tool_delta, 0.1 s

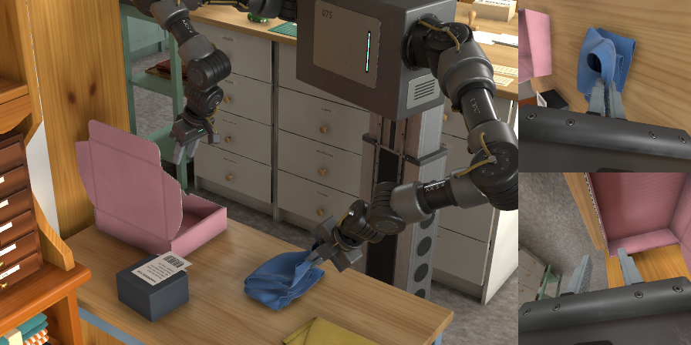R -196 935 1828, -30 93 23, -62 0 -79, 40. L 119 1027 1485, -49 76 42, 59 64 -49, 4. Base. Camera 1109, 0 47 88, 100 0 0

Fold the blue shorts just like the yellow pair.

R500500500 L500513501509500500496 B500500500
